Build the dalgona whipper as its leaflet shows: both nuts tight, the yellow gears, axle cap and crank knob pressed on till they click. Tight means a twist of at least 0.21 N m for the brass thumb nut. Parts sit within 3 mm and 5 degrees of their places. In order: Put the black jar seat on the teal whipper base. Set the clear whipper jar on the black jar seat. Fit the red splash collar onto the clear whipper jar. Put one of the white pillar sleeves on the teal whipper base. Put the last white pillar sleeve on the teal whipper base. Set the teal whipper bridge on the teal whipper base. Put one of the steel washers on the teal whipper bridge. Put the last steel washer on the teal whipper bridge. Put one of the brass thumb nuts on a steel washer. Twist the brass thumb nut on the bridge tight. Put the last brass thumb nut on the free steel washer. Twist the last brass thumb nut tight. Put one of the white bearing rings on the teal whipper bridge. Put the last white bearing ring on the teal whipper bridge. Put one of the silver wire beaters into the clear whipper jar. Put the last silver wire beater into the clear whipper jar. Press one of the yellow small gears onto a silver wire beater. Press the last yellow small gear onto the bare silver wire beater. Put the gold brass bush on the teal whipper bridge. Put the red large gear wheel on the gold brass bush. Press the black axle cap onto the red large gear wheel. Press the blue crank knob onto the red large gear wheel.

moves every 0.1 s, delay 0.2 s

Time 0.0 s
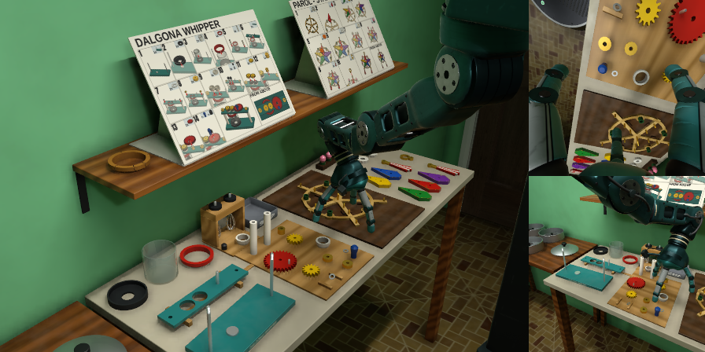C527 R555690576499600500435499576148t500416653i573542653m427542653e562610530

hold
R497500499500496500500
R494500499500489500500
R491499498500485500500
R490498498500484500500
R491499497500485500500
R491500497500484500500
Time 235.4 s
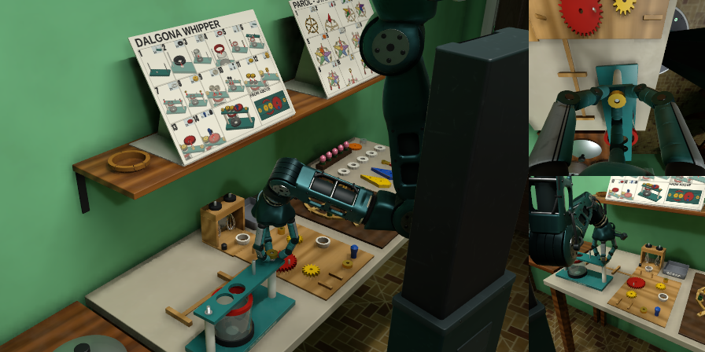C527 R505685525500600499536499407025t500480653i517510653m481511654e575637491

Rt500501499i497498499m504497498
R500500500t500504498i493496497m509495497
Rt500506496i490494495m512493495
Rt500505498i492495496m510494496
hold
Rt500505498
Rm510494496
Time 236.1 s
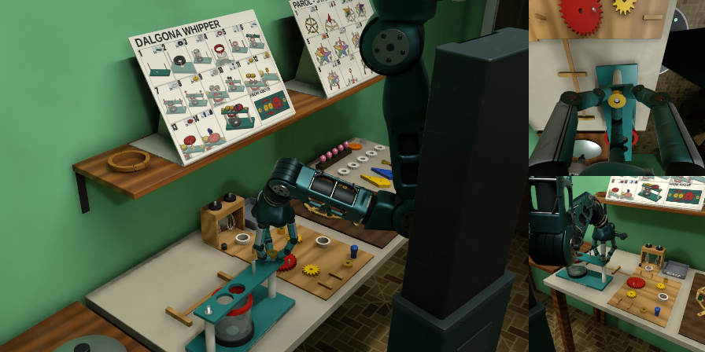C527 R505685525500600499536499407022t500482652i516509653m482511653e575637491

hold
hold
Ri492495496
Rm511494495
Rt500506497
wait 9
R500500500500502500500
R500500500500511500500
R500500500500519500500
R500500500500523500500
R500500500500523500500
R500500500500523500500
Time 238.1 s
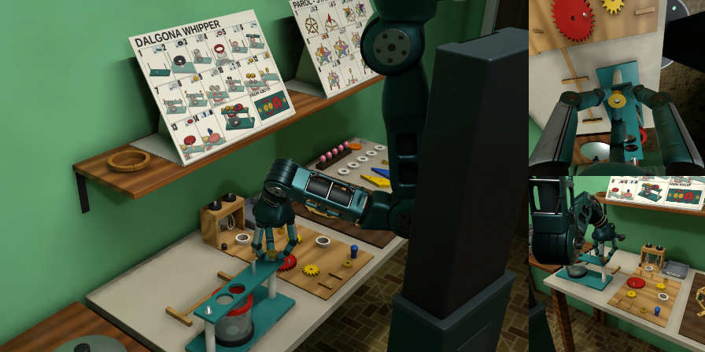C527 R505685524499600499513499401022t500482652i516509653m482511653e571638493

R499499500500521500500
R499499500500513500500
hold
hold
R500500500500500500500t500504499i494496497m508496497
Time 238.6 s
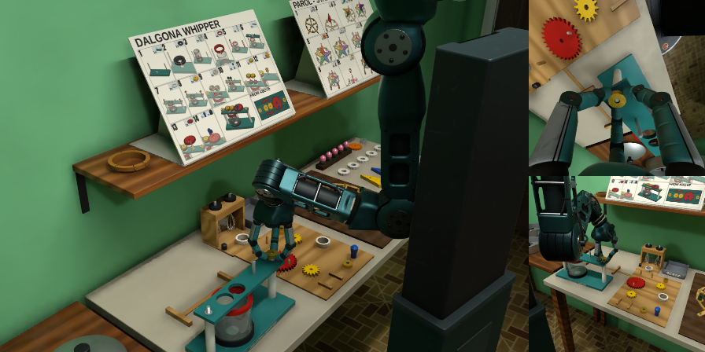C527 R505685524498600499484499401022t500482652i516509653m482510653e567639494

Rt500501499i498499499m502499499
Rt500499500i501500500m499500500
Rt500499500i501501500m499501500
Rt500498500i502501500m499501500
Rt500497500i502501500m498501500
Rt500497500i503502500m497502500
Rm498501500
Rt500498500m500500499
hold
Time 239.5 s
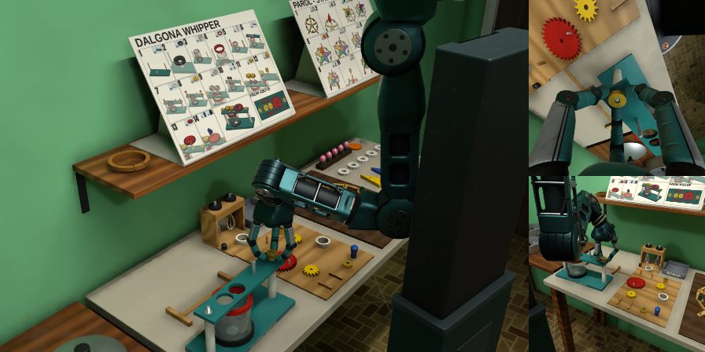C527 R505685524498600499484499401031t500477652i520512653m478513653e567639494

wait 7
R500500500500498500500
R500500500500489500500
R500500500500481500500
R500500500500478500500
R500500501500477500500
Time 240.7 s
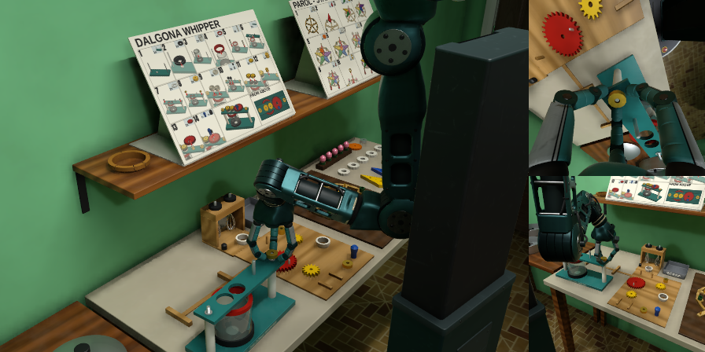C527 R505685524499600499500499400032t500476652i521512653m479512652e569639494

R500500501500477500500
R500500500500479501500
R500500500500487501500
R500500500
hold
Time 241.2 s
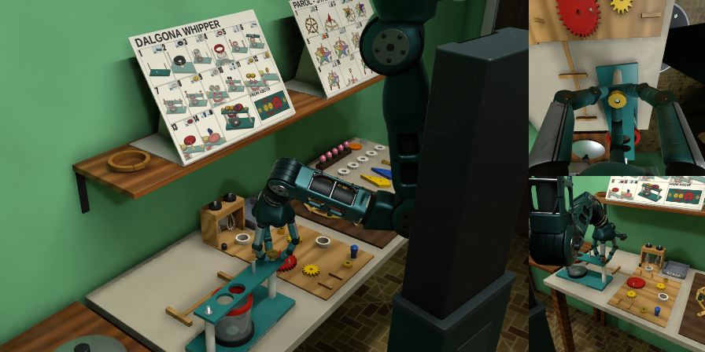C527 R505685525499600499536499407032t500476652i521512653m479512652e575637491

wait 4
Rt500503500i496498499m503498500
Rt500504500i495497499m504498500
Rt500504500i495497500m504497500
Rt500504500i496498500m500500499
Rt500504500i500500499m499500499
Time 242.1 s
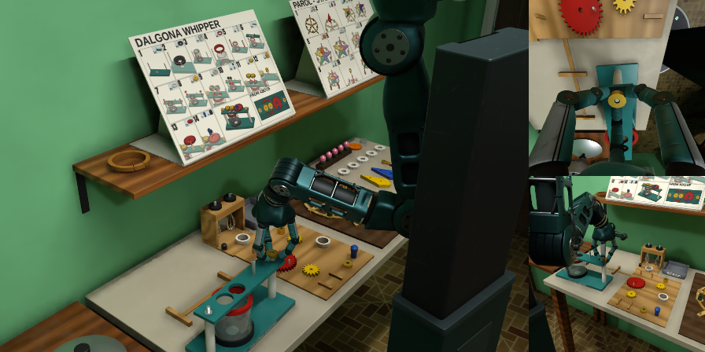C527 R505685525499600499536499407026t500480652i518510653m480511653e575637491

Rt500501500i498499499m502499499
Rt500503498i494496497m507496498
Rt500506497i490494496m511494496
hold
Rt500504498i492495497m508495497
Rt500503498i493496497m507496497
hold
Rt500503499
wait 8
R500500500
hold
hold
hold
hold
R500500500500502500500
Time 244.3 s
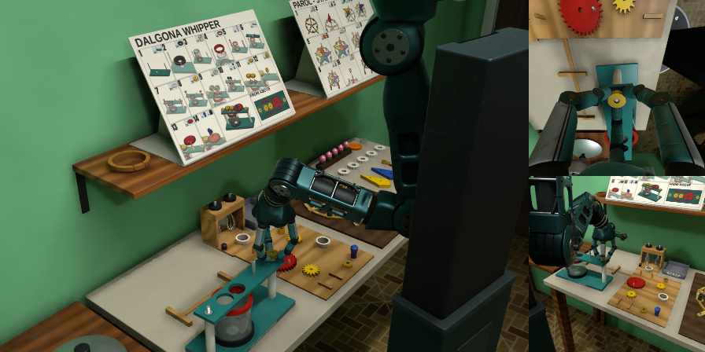C527 R505685524499600499536499407023t500481652i516509653m481511652e575637491

R500500500500511500500
R500500500500519500500
R500500500500523500500
R499500500500523500500
R499500501500523500500
R499500501500521500500
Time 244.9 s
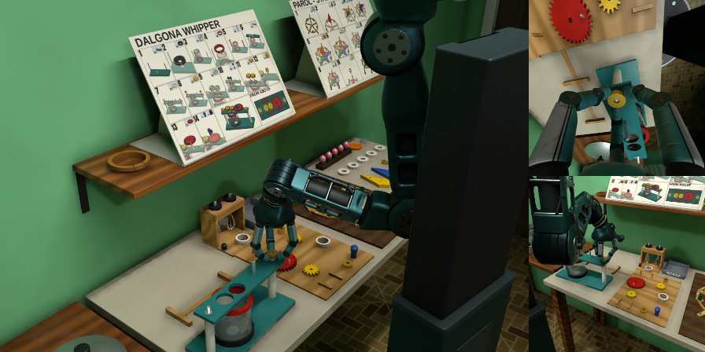C527 R505685524498600499508499400023t500481652i516509653m481511652e570638493

R499500501500513499500t500505498i492495496m508495497
Ri491495496
Rt500506497m509495496
hold
Rt500504498i493496497m506496497
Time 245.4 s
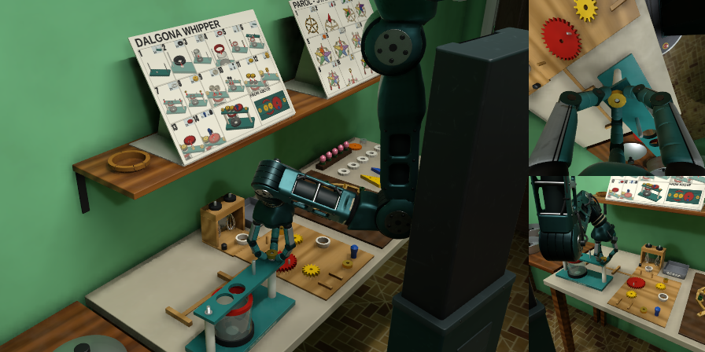C527 R505685524499600500484499401023t500482652i517510653m481511652e566639494

Rt500501500i498499499m502499499
Rt500499500i501500500m499500500
Rt500498500i501501500m499501500
Rt500498500i501501500m498501500
R500500500t500497500i502501500m498501500
hold
Rm499500500
Rt500499500i501501499
Rm501500500
Rt500499501
hold
Rt500499500
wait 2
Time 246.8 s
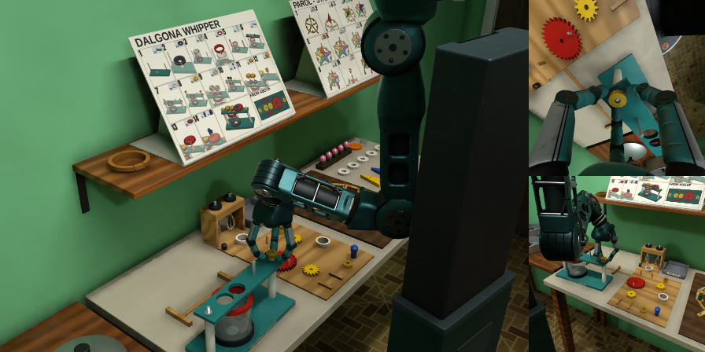C527 R505685524499600500484499401032t500476652i521512652m479512653e566639494

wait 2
R500499501500493499500t500497500i502501500m498501500
R500499501500485499500
R500499500500483499500t500498500m498501500
R500499500500483499500
R500499500500483500500
R499500500500483501500
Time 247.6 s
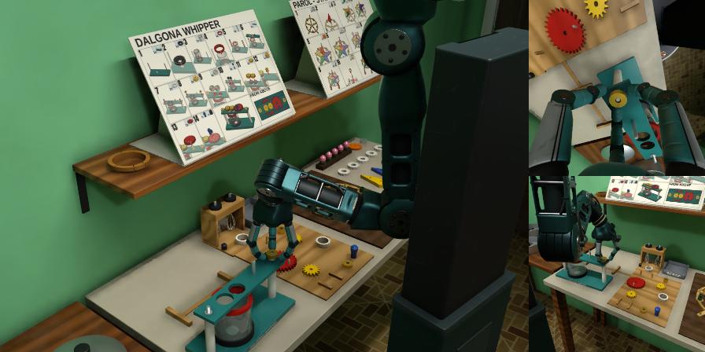C527 R504685525501600499505499400036t500473652i523513652m477513653e569639494

R499501500500483501500
R500501500500483500500
R500500500500483500500
R500499500500483500500
R500499500500483500500
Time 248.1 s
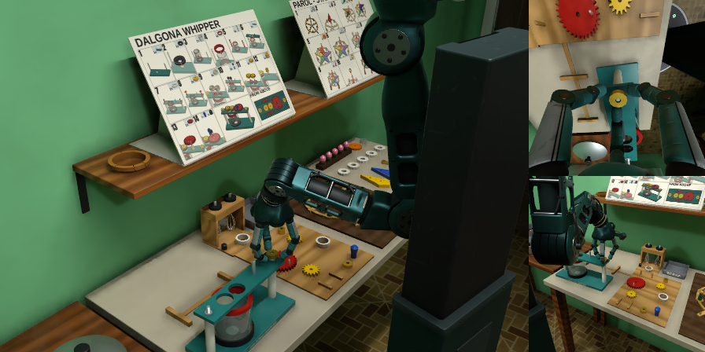C527 R504685525501600500536499407037t500473652i523513652m477513653e574638492

R499500500500483501500
R500501500500483501500
R500501500500484500500
R500500501500490500500
R500500501
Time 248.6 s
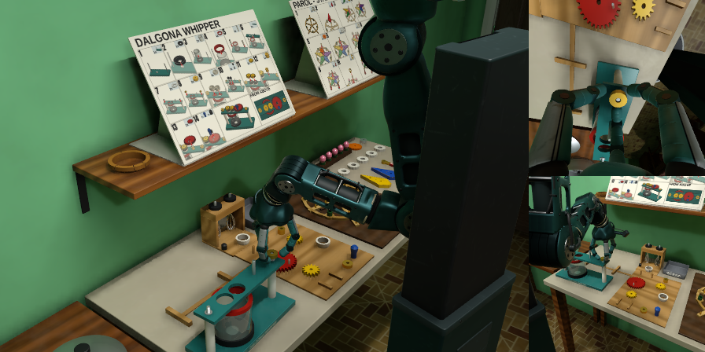C527 R504685525501600500564499423037t500473652i523513652m477513653e577637489

hold
hold
Rt500505500i496498500m505497500
hold
Rt500505500m505497500
Rt500505500i496498500m500500499
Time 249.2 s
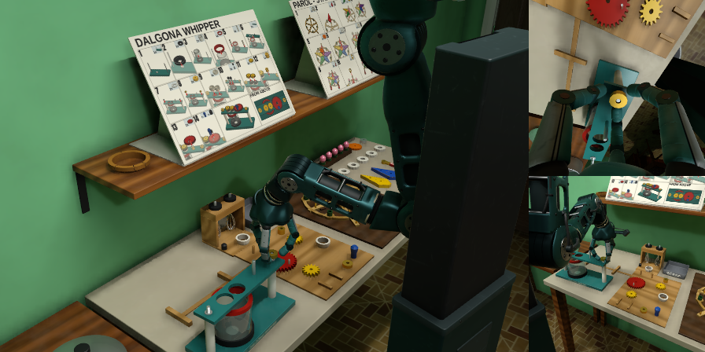C527 R504685525501600500568499427032t500476652i521512652m479512653e577637488

Rt500505500i496498500m500500499
Rt500505500i501500500
Rt500505500
Rt500501500i499499500
Rt500503498i494496498m506497498
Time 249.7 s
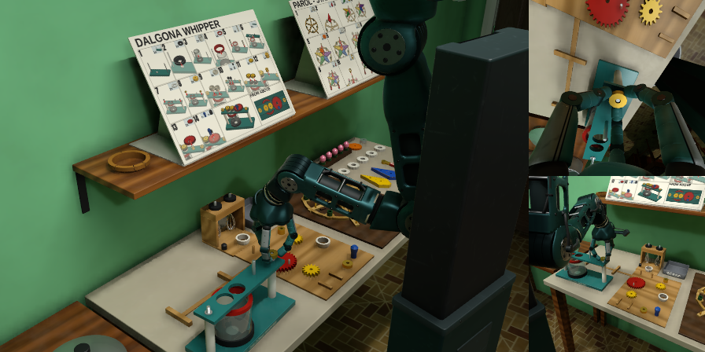C527 R504685525501600500568499427026t500483653i519511652m479512653e577637488

Rt500506497i489494496m510494496
Rt500505497i491495496
Ri493496497m508495497
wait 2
R500500498500508500500
R500500498500516500500
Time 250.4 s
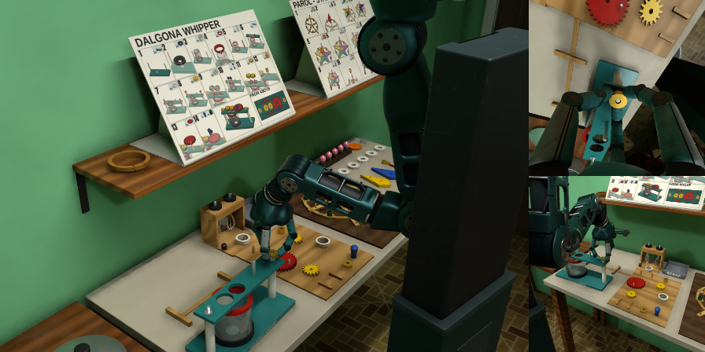C527 R504685525501600500568499427023t500484652i517510652m480511652e577637488

R499500498500519500500
R500500498500519500500t500507497i491495496m508495496
R500499498500519500500i490494495m510494495
R499499499500519500500t500508497i489494495m510494495
R499500499500519500500
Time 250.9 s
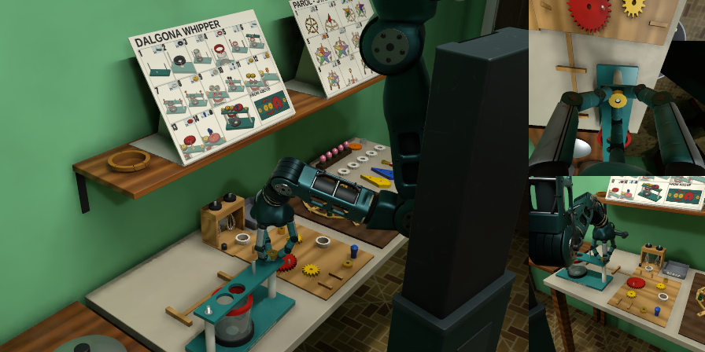C527 R504685525501600500541500409022t500483652i517510652m481511652e575637491

R499500498500520500500
R499500498500520500500
R499500498499519500500
R499500498499519500500
R499500498500519500500
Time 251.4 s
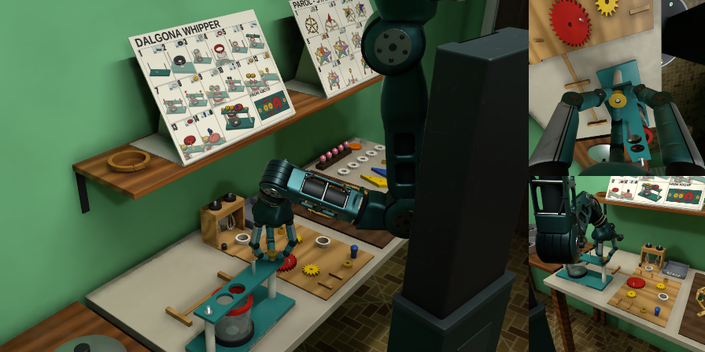C527 R505685525500600500507500400022t500483652i517510652m481511652e569639494

R499500498500519500500
R498500499499520500500t500508496i490494495m509493495
R498500498499520500500i490494495m509493495
R498500498500518500500m509493495
R498500498500511499500m509493496
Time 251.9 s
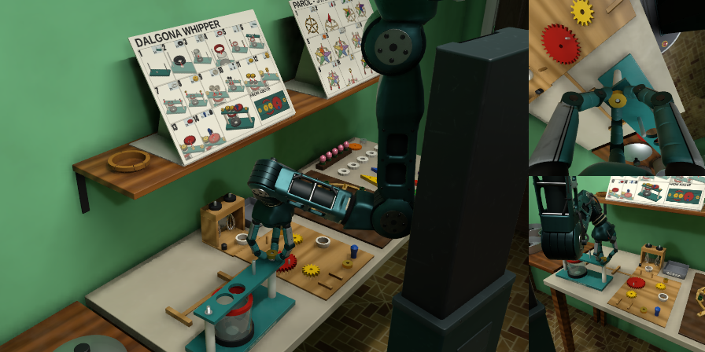C527 R505685524500600499471499404022t500483652i517510652m481511652e563639495

Rm508493496
Ri490493495m508493496
Ri491493495m508493495
R500500499500500500500i491493495m508493495
Ri491493495m508493496
R499500499i491493496m509492496
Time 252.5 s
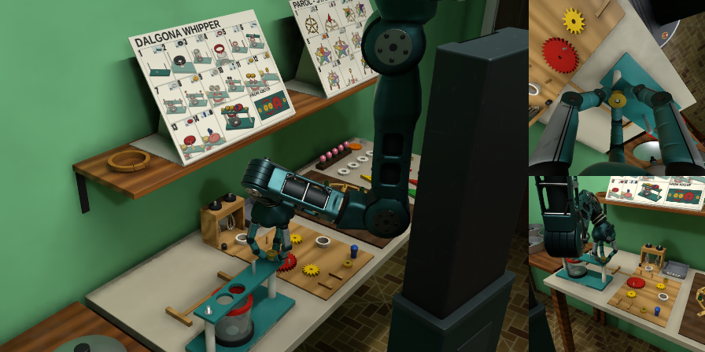C527 R505685524501600499461500408022t500483652i517510652m481511652e561640495

Ri491493496m509492496
R500500500500500500500i491493496m509492496
Ri491493495m509492496
Ri491493495m509491495
Ri491493495m509491495
Ri492494496m508492496
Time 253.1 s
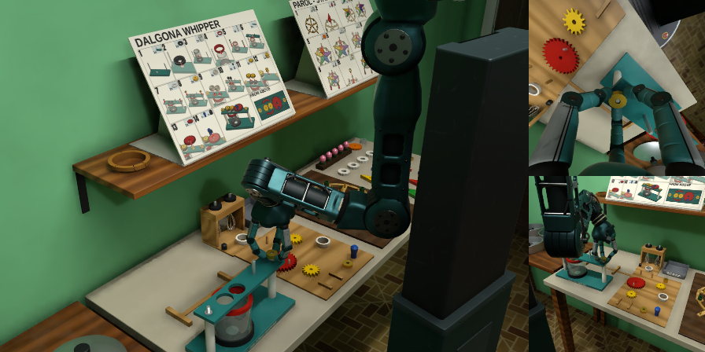C527 R505685524501600500461500408022t500484652i516510652m481511652e561640495

Rt500504499i496497498m504496498
Rt500499500i500500501m500500501
Ri501500500m499500500
Rt500498500i501501500m499501500
Rt500498499i502501499m498501499
Rt500497500i503502500m497502500
Rt500493500i505503500m496502500
Ri504502500m498501500
Rm501500500
Rt500498500
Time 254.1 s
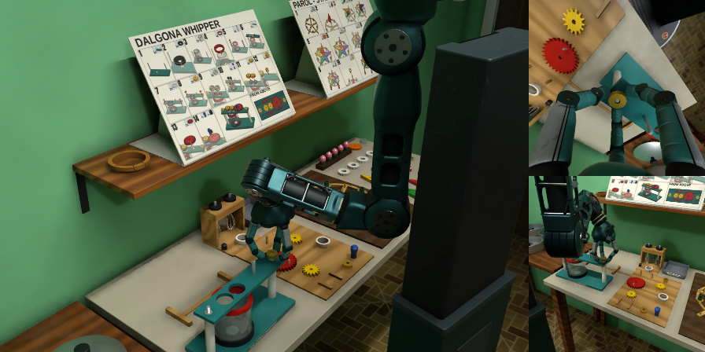C527 R505685524501600500461500408034t500477652i522512652m476514652e561640495

R499499499500495501500m501500500
R497499498499487501500
R498499498499478500500
R500499500500471500500
R501499500500468500500
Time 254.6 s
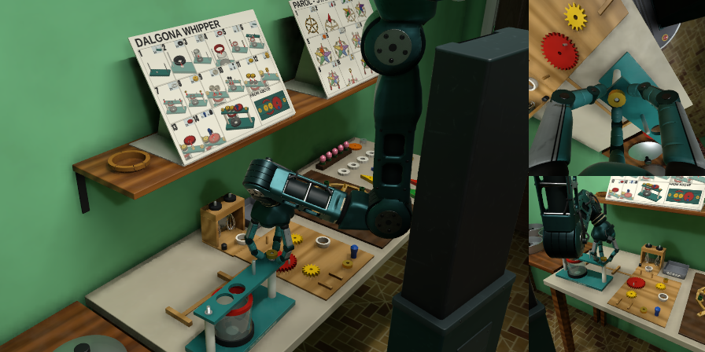C527 R504685524501600499474499404037t500473652i523513652m477513652e564639495

R501499500500467500500
R501500500500467501500
R500500500500467501500
R500500500500467501500
R500500500500467501500
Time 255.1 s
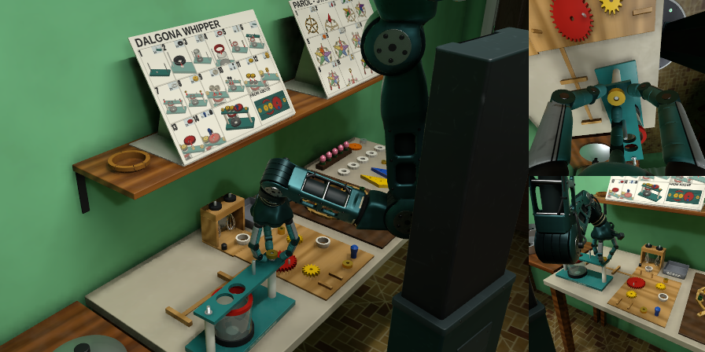C527 R504685524502600499534499406037t500473652i523513652m477513652e574638492

R500500500501475501500
hold
R500500500500498500500
hold
Rt500504500i496498500m504498500
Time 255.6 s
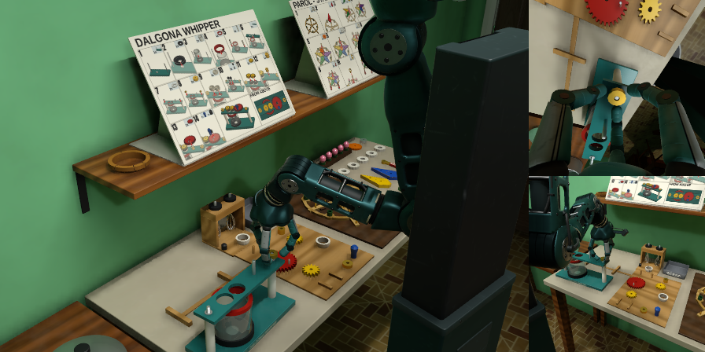C527 R504685524501600501569500427037t500473652i523513652m477513652e578636489

hold
Rt500504500i496498500m504498500
Rt500504500i496498500m504498500
Ri496498500m504498500
Rt500499500i496498500m504498500
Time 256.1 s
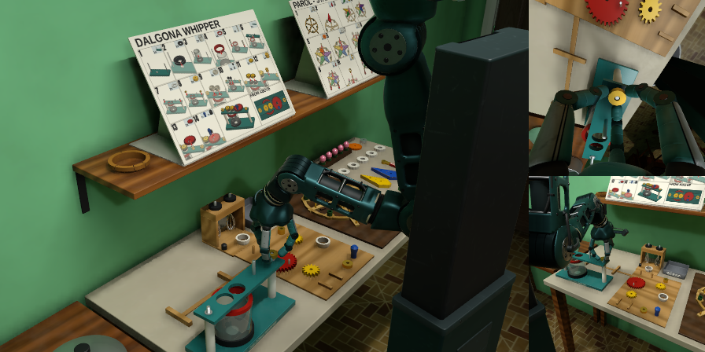C527 R504685524501600500568500427028t500478652i519511652m481511652e577636489

R500501500500505500500i501500500m504497500
R500501500500512500500t500502500i497498499m502499499
R500501501500517500500t500506498i493496496m506496496
R500501501500519500500t500507498i491495496m508496496
R500501501500519500500
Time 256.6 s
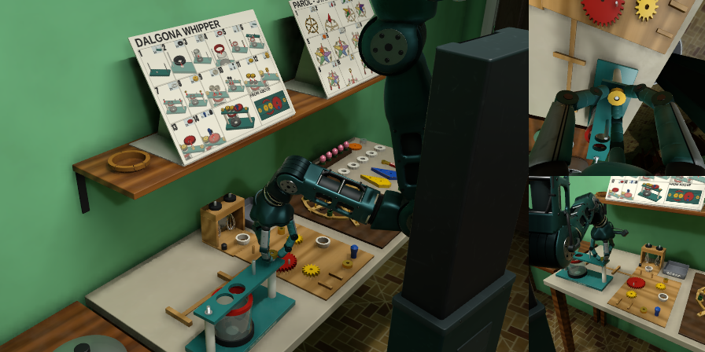C527 R504685524501600500559500420024t500478652i518510653m484509653e576637490

R500500501500519500500
R500500501500519499500t500506498i491495496m508495496
R500501501500519499500t500507497i491495496m510495495
R500501501500519500500t500505498i492496497m508496496
R501500501500519500500t500506498m508495496
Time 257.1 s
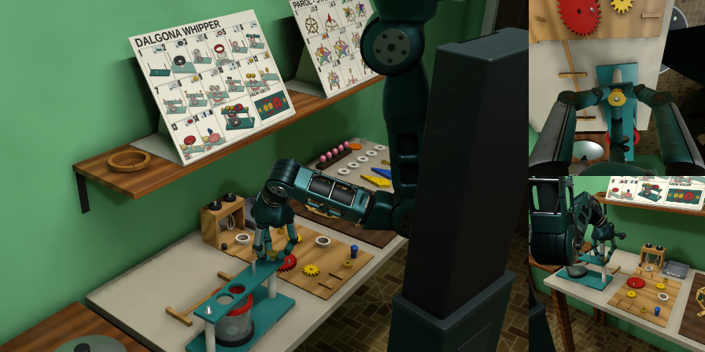C527 R504685524501600500527500404023t500480652i517510652m484509652e572638493

R501500501500519499500i490495496m509495496
R501500501500519499500t500507497i489495495m511494495
R501500501500519500500t500508497i489495495
R501500501499519500500i489495494m512494494
R501500501499519500500i489495495
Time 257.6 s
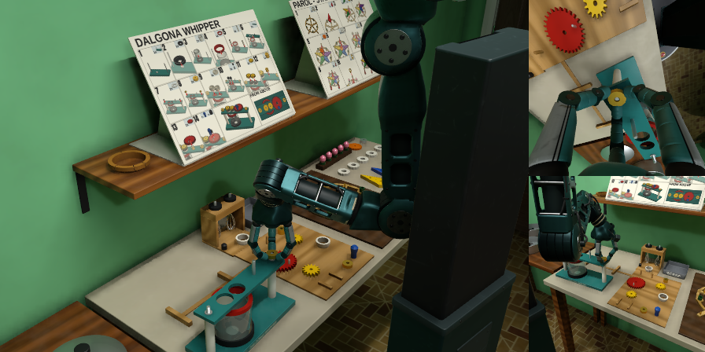C527 R504685524500600500491500400022t500480652i517510652m484509652e566639494

R501500501500519499500i489495495
R501500501500514499500i489495495m511494495
Ri488495495
R502500501500502500500i488496495
Ri488496495m512494495
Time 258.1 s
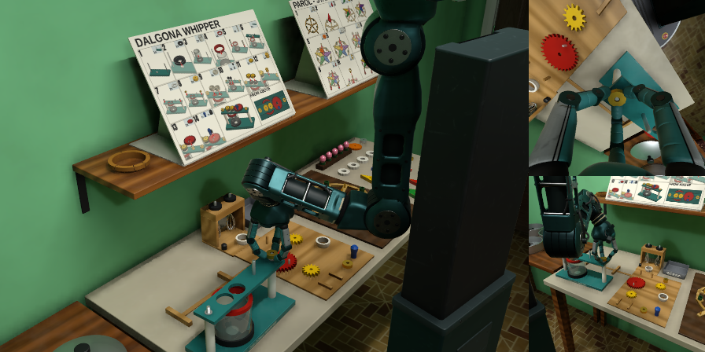C527 R504685524500600499462499408022t500480652i517510652m484509652e561640495

R501500500i488496495m512494495
Ri488496495m512494494
Ri488496495m512494494
Ri488497494m512494494
Ri488497495m511495495
R501500501t500504498i493498497m506497497
Rt500501500i499500500m501500500
Rt500499500i501500500m499500500
Rt500498500i501501500m499501500
Rt500498500i502501500m499501500
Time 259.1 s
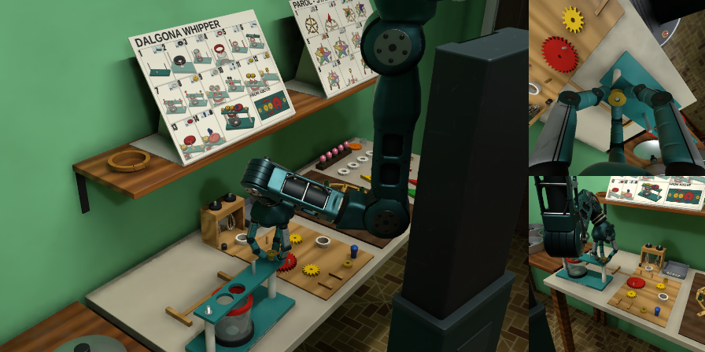C527 R505685524500600499461499408025t500480652i518510653m482510653e561640495

R500500500t500497500i502501500m498501500
Rt500495500i504503500m495503499
hold
Rm497502500
hold
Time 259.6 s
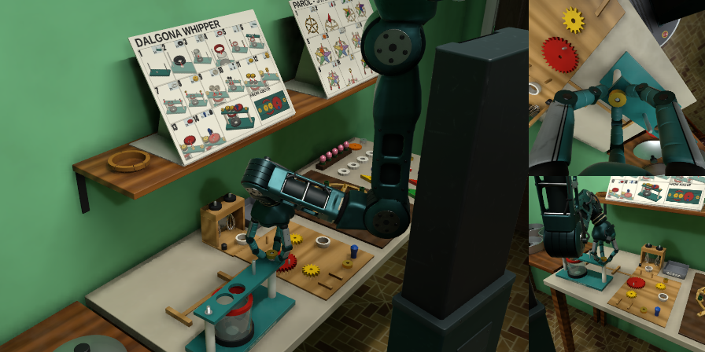C527 R505685524500600499461499408035t500474652i522513653m478513652e561640495

R499500500500496500500
R499500499500488500500
R499500498500480500500
R500500498500473500500
R500500499500468500500
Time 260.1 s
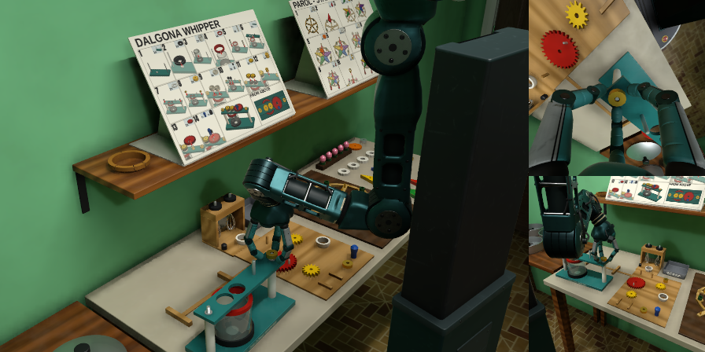C527 R504685524501600499477499403037t500473652i523513653m476514653e564639495

R500500500500467500500
R501500500500467501500
R500500500500467501500
R500500500500467500500
R500500500500467500500
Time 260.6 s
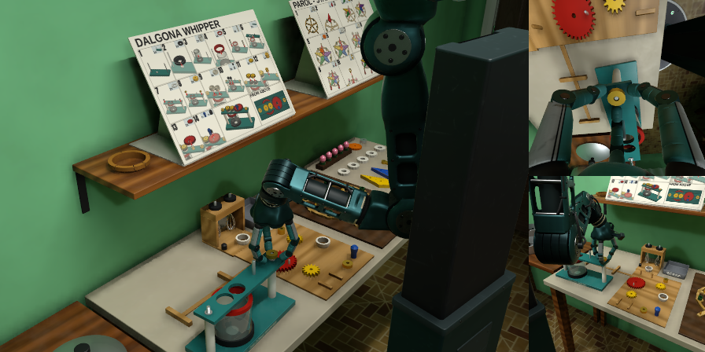C527 R504685524501600500537499407037t500473652i523513653m476514653e574638492

R500499500500473501500
R500499500500486501500
hold
hold
Rt500505500i495497500m505497500
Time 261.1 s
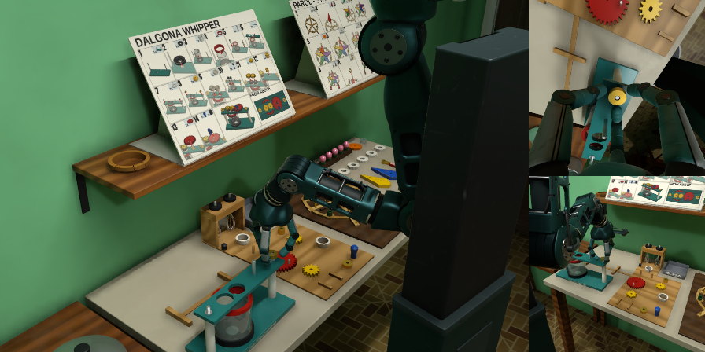C527 R504685524501600500569499428037t500473652i523513653m476514653e577637489

hold
Rt500505500i495497500m505497500
Rt500505500i495497500m505497500
Rt500505500i500500499m505497499
Rt500499500i500500499m505497500
R500500500500504500500t500502499i495497498m503498499
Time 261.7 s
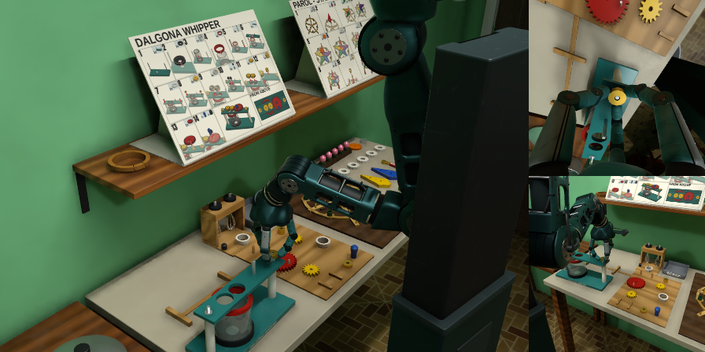C527 R504685524501600500569499427024t500480653i518511653m483510653e577636489

R501500501500511500500t500506498i490494497m506496497
R501500502500517500500t500508497i489494496m508496495
R501500502500519500500
R500500502500519499500i492495496
R501500502500519499500i491495496m509495496
